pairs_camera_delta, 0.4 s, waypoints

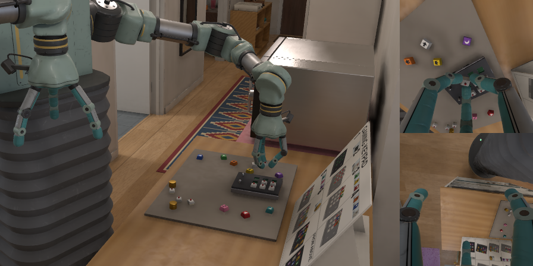R -276 -10 963, -4 92 38, 65 -27 71, 142, tips 0 -82 147, 71 41 147, -71 41 147. L 187 84 1415, -4 92 38, 95 15 -26, 15, tips 0 16 146, 14 -8 146, -13 -8 146. Base. Camera 690, 4 -92 -38

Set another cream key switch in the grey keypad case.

R: position x=+0 y=+0 z=+0 | L: position x=-26 y=+12 z=-28 rotation rx=-1.2 ry=+31.5 rz=+13.2 grip=-15 thumb thumb_x=+0 thumb_y=-3 thumb_z=-2 index index_x=-3 index_y=+3 index_z=-2 middle middle_x=+3 middle_y=+2 middle_z=-2 | base forward=+0 left=+0 turn_left=+0.0
